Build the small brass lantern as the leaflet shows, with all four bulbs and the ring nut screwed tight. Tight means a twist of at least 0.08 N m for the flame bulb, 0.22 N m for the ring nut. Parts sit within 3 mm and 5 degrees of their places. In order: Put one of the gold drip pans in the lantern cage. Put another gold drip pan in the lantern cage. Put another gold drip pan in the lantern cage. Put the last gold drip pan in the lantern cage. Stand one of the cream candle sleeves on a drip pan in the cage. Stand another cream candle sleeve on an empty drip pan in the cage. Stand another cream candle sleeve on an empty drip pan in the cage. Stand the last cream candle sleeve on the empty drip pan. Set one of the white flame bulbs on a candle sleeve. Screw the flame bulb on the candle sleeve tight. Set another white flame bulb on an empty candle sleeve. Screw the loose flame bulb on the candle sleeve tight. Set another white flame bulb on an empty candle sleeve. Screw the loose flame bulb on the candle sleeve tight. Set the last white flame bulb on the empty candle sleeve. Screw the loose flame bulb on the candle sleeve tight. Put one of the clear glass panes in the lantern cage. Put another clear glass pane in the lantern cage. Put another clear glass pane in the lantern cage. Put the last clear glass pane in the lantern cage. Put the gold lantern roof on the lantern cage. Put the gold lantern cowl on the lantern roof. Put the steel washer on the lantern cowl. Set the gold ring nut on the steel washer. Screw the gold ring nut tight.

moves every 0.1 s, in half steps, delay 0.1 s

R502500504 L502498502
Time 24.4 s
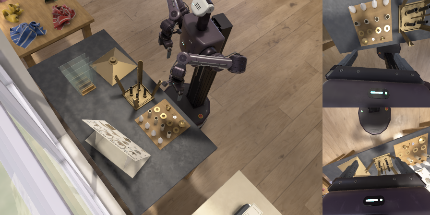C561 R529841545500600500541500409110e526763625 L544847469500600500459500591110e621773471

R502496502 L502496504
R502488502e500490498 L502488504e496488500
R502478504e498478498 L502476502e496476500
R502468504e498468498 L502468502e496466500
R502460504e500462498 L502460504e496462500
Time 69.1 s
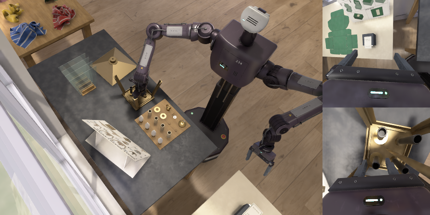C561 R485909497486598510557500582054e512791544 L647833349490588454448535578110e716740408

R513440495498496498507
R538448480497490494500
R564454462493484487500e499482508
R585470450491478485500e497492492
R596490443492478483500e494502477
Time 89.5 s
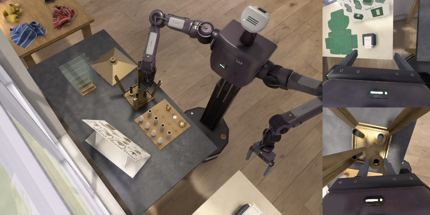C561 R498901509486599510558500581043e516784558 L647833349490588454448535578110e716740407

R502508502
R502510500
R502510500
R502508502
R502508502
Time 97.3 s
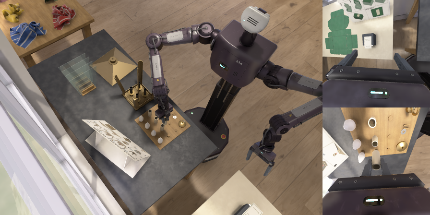C561 R530887443515597479578501562024e510789528 L647833349490588454448535578110e716740408

R437428564
R433434566502502498500
R429442565
R425448565500502500500
R419456566500504500500
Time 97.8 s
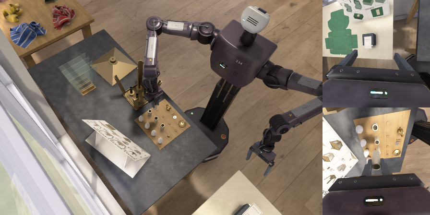C561 R512868461515597479580500560024e512781548 L647833349490588454448535578110e716740408

R417462568500504500500
R415472568500504500500
R413482568500504500500
R413492570502506500500e507490511
R414504572502508500500e502494502
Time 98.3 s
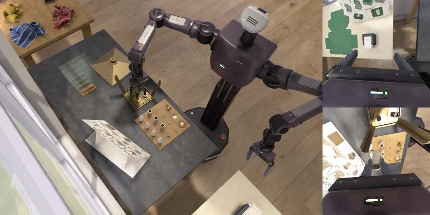C561 R488861480515596478582500557024e515778557 L647833349490588454448535578110e716740408

R420516574500508502500e502502504
R430530579500510502500e500504504
R452548582500512500500
R476562578500514500500
R506568565500514502500
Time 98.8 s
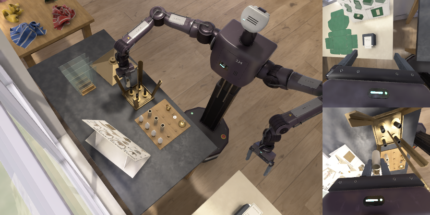C561 R469870501514596477587499549024e517779560 L647833349490588454448535578110e716740407

R527568549500512502500
R529562529
R521552512500504502500
R510538503
R504522500500500500500
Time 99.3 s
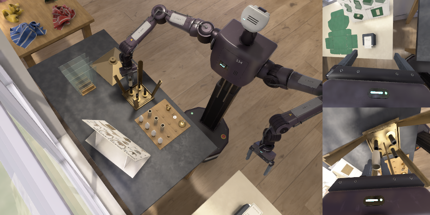C561 R473887511511597477591500542024e519781564 L647833349490588454448535578110e716740407

R502508500
hold
hold
hold
hold
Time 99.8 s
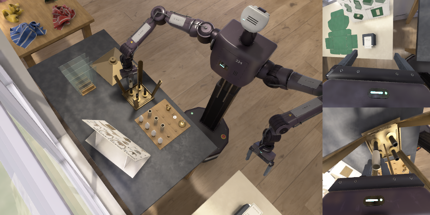C561 R473889511511597476591500542024e519782564 L647833349490588454448535578110e716740407

R502498498
R504498498
hold
hold
hold
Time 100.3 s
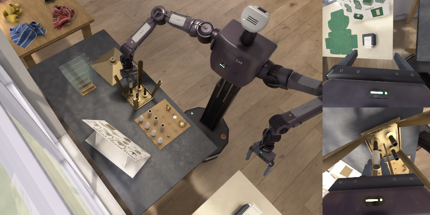C561 R474889510511597476591500542024e519782564 L647833349490588454448535578110e716740407

hold
hold
R502498500
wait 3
R502502500
R500506500
R502508500
R502508500
